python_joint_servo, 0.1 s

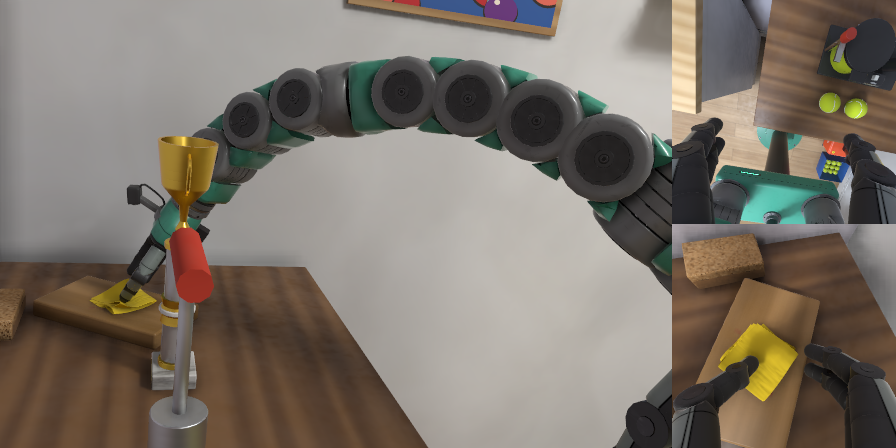R joints 40 20 3 11 8 16 56, 710 -769 51, 45 -23 -87, -28 -95 11, 49, tips 0 -36 146, 12 30 146, -12 30 146. L joints -15 6 -2 17 4 32 115, 531 58 289, 0 0 -100, 14 -99 0, 126, tips 0 75 145, 12 -74 147, -12 -74 147. Camera 742 143 426, -33 -90 -27, -94 31 13
right.servo_j([0.690, 0.343, 0.044, 0.197, 0.142, 0.275, 0.977])
right.gripper.move(0.049)
right.move_thumb(0.000, -0.036, 0.146)
right.move_index(0.012, 0.030, 0.146)
right.move_middle(-0.012, 0.030, 0.146)
left.servo_j([-0.264, 0.096, -0.032, 0.295, 0.061, 0.557, 2.004])
left.gripper.move(0.126)
left.move_thumb(0.000, 0.075, 0.145)
left.move_index(0.012, -0.074, 0.147)
left.move_middle(-0.012, -0.074, 0.147)

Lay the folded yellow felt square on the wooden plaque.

right.servo_j([0.679, 0.326, 0.092, 0.206, 0.201, 0.284, 0.891])
right.gripper.move(0.056)
right.move_thumb(0.000, -0.038, 0.146)
right.move_index(0.012, 0.034, 0.146)
right.move_middle(-0.012, 0.034, 0.146)
